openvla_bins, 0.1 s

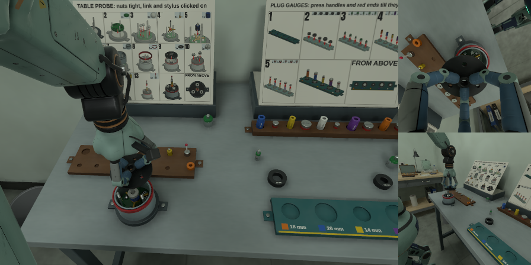R -151 83 566, 3 69 72, -90 33 -29, 18, tips 0 -19 132, 15 9 131, -14 8 131. Base. Camera 1467, -2 -69 -72

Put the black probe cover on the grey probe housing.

127 132 127 128 128 128 7 128 128 128 129 127 128 128 128 128 128 128 128
